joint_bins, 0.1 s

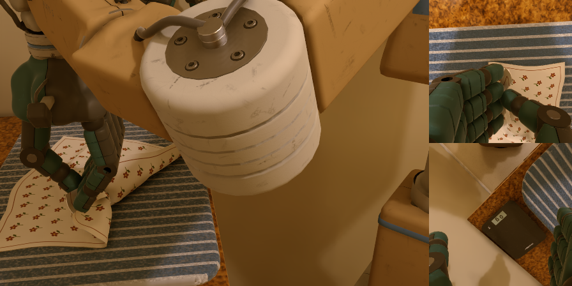R joints 68 -7 48 7 -111 -65, 647 5 266, 0 0 -100, 0 100 0, 156, tips 0 -96 181, 43 93 184, 14 93 184, -14 93 184, -43 93 184. L joints 2 63 109 66 -99 -119, 389 478 183, 1 -4 -100, 73 68 -2, 0, tips 0 13 179, 43 -6 183, 14 -6 183, -14 -6 183, -43 -6 183. Torso joints 739. Camera -94 785 515, 56 -69 -46, -78 -62 -1

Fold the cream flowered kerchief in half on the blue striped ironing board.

128 128 129 128 128 128 255 128 128 128 128 128 128 128 128 128 128 128 128 128 128 128 122 134 121 139 147 119 0 128 128 128 128 128 128 128 128 128 128 128 128 128 128 128 128
